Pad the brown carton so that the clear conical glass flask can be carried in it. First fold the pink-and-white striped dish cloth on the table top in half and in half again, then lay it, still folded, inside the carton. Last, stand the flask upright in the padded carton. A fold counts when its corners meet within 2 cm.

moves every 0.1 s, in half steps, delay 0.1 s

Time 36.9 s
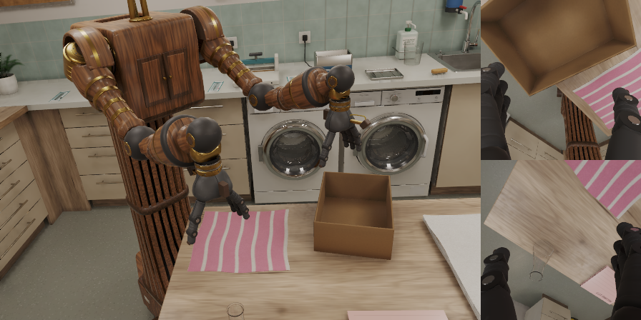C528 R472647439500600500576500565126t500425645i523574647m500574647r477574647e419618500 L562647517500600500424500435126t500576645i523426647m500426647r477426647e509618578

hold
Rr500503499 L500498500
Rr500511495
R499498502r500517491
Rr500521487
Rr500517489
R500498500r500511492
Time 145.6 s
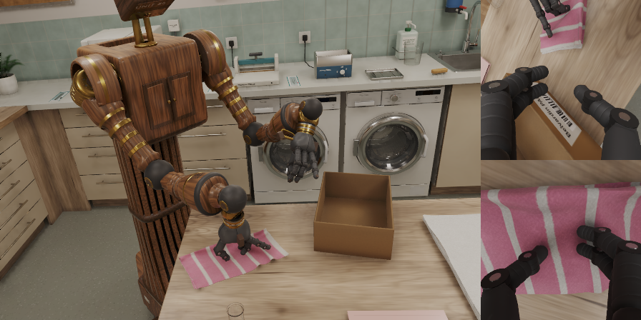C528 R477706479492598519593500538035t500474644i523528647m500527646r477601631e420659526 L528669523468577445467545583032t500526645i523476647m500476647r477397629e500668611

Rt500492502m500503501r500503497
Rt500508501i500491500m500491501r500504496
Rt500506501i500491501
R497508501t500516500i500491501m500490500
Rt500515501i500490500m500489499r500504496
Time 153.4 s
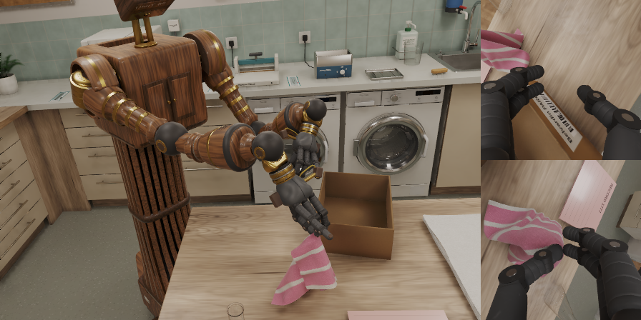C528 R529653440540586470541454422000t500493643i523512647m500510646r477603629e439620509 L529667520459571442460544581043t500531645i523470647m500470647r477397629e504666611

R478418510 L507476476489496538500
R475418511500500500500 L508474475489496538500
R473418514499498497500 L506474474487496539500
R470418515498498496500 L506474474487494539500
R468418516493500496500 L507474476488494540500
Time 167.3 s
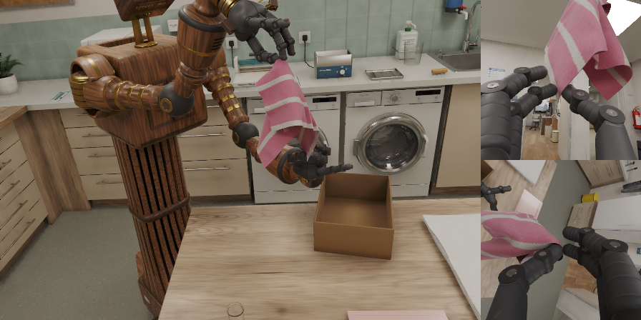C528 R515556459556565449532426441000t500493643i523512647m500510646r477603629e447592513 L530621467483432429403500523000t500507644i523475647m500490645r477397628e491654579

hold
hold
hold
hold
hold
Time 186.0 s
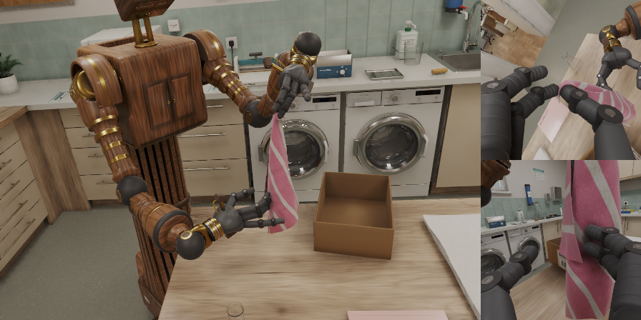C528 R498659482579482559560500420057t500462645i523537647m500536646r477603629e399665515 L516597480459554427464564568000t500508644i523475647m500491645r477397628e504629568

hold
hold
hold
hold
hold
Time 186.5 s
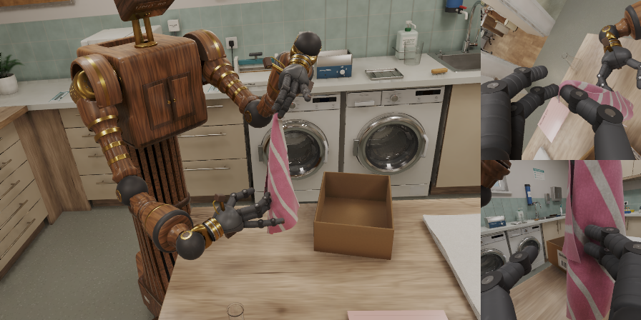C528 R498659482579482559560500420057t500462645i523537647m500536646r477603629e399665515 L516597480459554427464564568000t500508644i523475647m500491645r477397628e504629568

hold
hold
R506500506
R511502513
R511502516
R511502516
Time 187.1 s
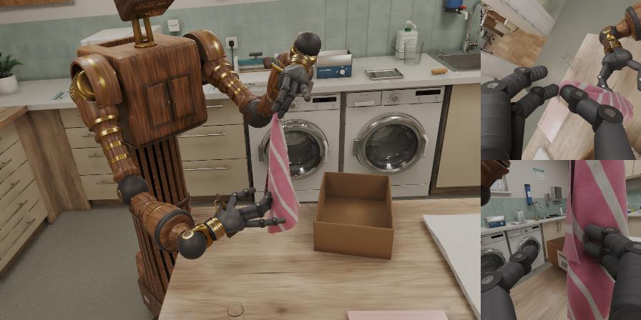C528 R500659484579483559560500420057t500462645i523537647m500536646r477603629e400665516 L516597480459554427464564568000t500508644i523475647m500491645r477397628e504629568

R512502514
R512504514
hold
hold
R500498500
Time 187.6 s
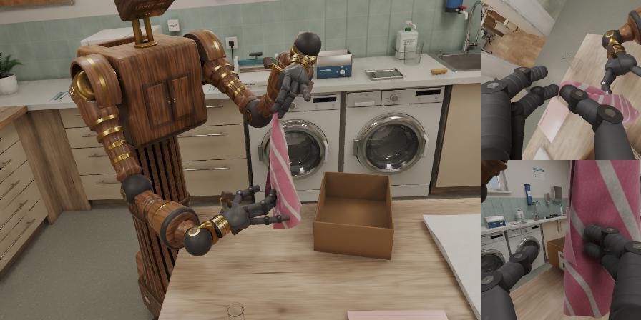C528 R502660487579482559560500420057t500462645i523537647m500536646r477603629e401666518 L516597480459554427464564568000t500508644i523475647m500491645r477397628e504629568

hold
hold
hold
hold
hold
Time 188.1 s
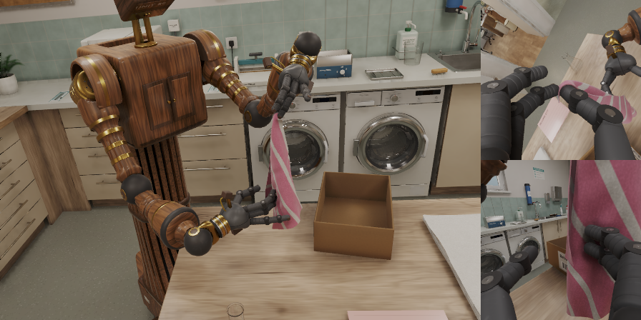C528 R502660487579482559560500420057t500462645i523537647m500536646r477603629e401666518 L516597480459554427464564568000t500508644i523475647m500491645r477397628e504629568

hold
hold
hold
hold
hold
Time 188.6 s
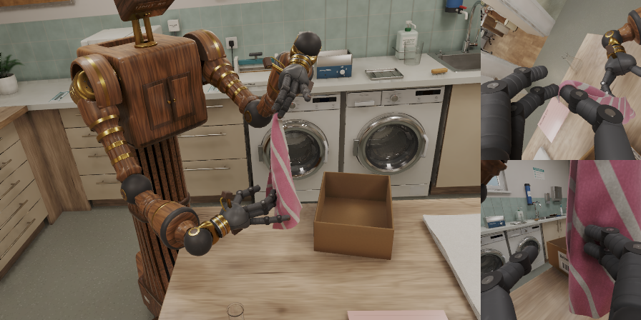C528 R502660487579482559560500420057t500462645i523537647m500536646r477603629e401666518 L516597480459554427464564568000t500508644i523475647m500491645r477397628e504629568

hold
hold
hold
hold
hold
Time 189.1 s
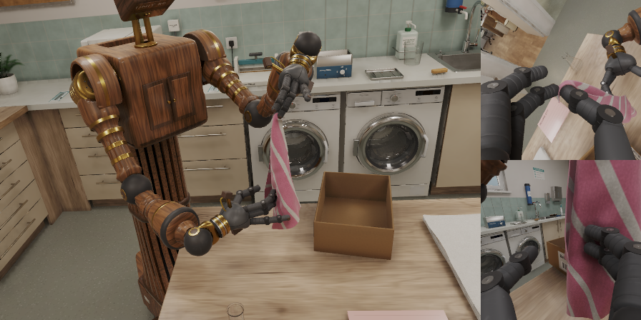C528 R502660487579482559560500420057t500462645i523537647m500536646r477603629e401666518 L516597480459554427464564568000t500508644i523475647m500491645r477397628e504629568

hold
hold
hold
hold
Rt500515500i500499500m500488501r500501499
Rt500519501
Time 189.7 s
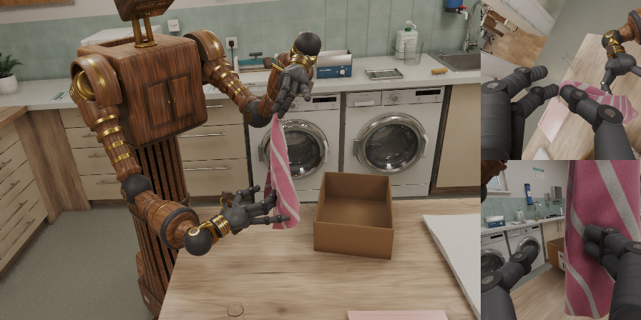C528 R502660487579482559560500420053t500464645i523537647m500535647r477603629e401666518 L516597480459554427464564568000t500508644i523475647m500491645r477397628e504629568

Rt500519500m500488500
Rt500520498m500487499
Rt500519497m500487499
Rt500515497m500487498
Rm500487497
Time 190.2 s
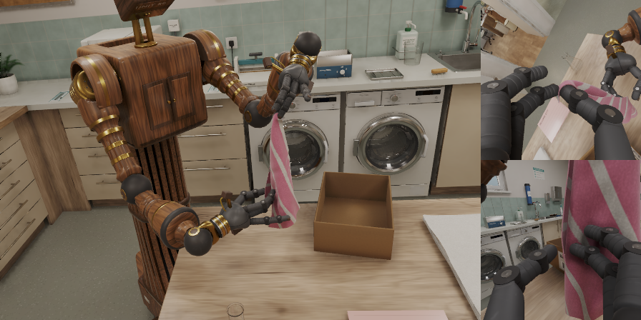C528 R502660487579482559560500420010t500489644i523536647m500516646r477604628e401666518 L516597480459554427464564568000t500508644i523475647m500491645r477397628e504629568

Rm500488497
hold
hold
hold
hold
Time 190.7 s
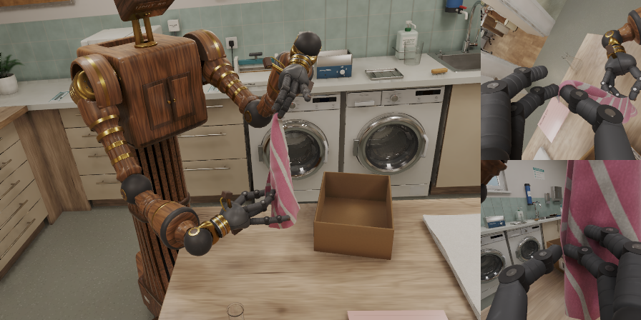C528 R502660487579482559560500420000t500493643i523536647m500510646r477604628e401666518 L516597480459554427464564568000t500508644i523475647m500491645r477397628e504629568

hold
hold
hold
hold
hold
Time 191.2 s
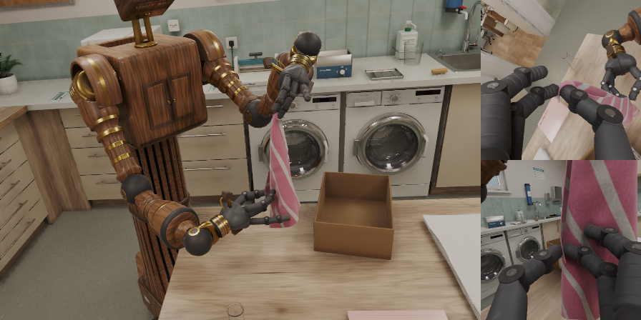C528 R502660487579482559560500420000t500493643i523536647m500510646r477604628e401666518 L516597480459554427464564568000t500508644i523475647m500491645r477397628e504629568

R477490496492504505500 L492504509
R454480491484508511500 L487508518
R433472491477510515500 L480512526500502500500
R419466487472514516500 L476516532
R416466485471514518500 L475522534
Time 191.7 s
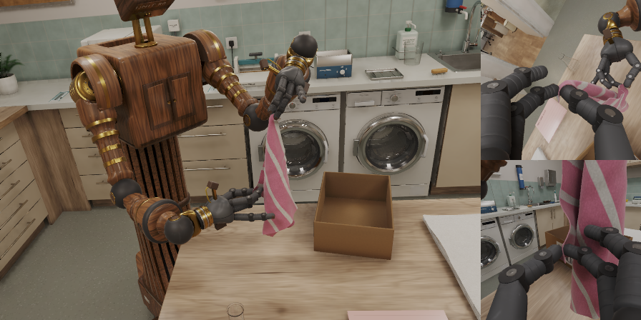C528 R489655484585501553553492416000t500493643i523536647m500510646r477604628e386671519 L512600486458554427465564568000t500508644i523475647m500491645r477397628e502635570

R418466486471514518500 L478524533502502501500
R419464487471514518500 L479526532
R420462485470514519500 L479528532500502500500
R420460485467514520500 L479530532
R423454489467516520500 L480532530500502500500
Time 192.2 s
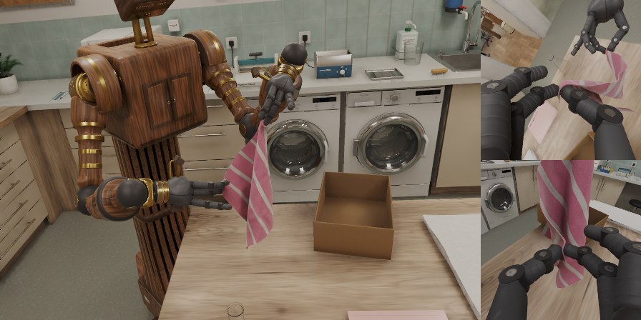C528 R468646480588529538544478413000t500493643i523536647m500510646r477604628e365669513 L507607494457554427465564568000t500508644i523475647m500491645r477397628e498643573

R428450492463518523500 L481534528
R431444494461518523500 L482536527
R436440495460518525500 L483536525500502500500
R442440496460520525500 L484536523
R451446497463518523500 L488532521502502501500
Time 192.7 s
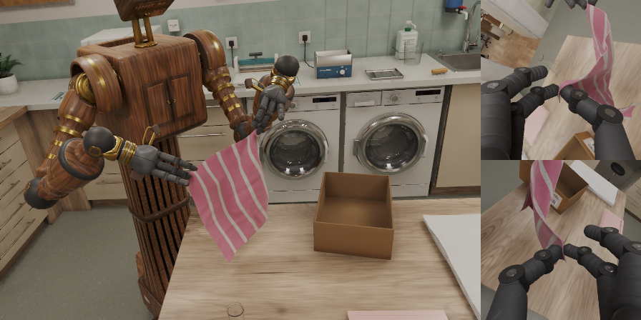C528 R449632477582557506537455419000t500493643i523536647m500509646r477604628e337651499 L502617501457554428466565568000t500508644i523475647m500491645r477397628e493654579

R457454498470514519500 L490526517
R469466498477510515500 L493520512
R480480498485508510500 L495514509
R489490498
hold
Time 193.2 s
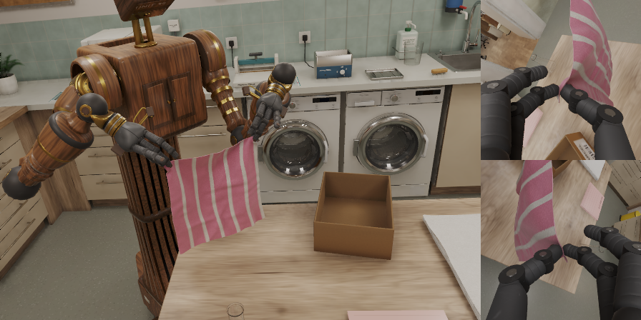C528 R439623476572567482535443426000t500493643i523536647m500509646r477604628e330636491 L500623505456554428466564569000t500508644i523475647m500491645r477397628e489659584

hold
hold
hold
hold
R502500501499500502500
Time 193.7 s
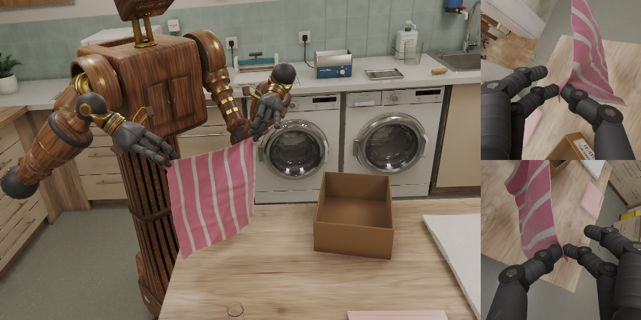C528 R439623476572567483535443426000t500493643i523536647m500509646r477604628e329636491 L500623505456554428466564569000t500508644i523475647m500491645r477397628e489659584

L501500503
hold
hold
hold
hold
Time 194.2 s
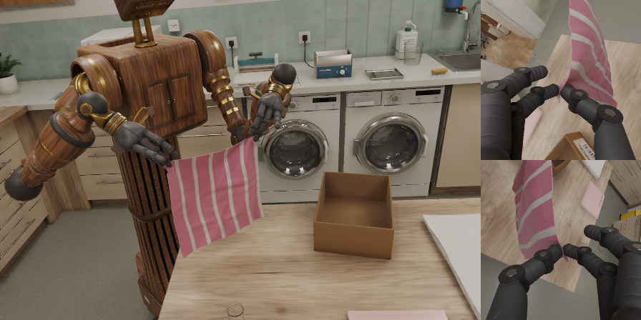C528 R439623476572567482536443426000t500493643i523536647m500509646r477604628e332638491 L500623505456554428466564569000t500508644i523475647m500491645r477397628e489659584

hold
hold
hold
hold
hold
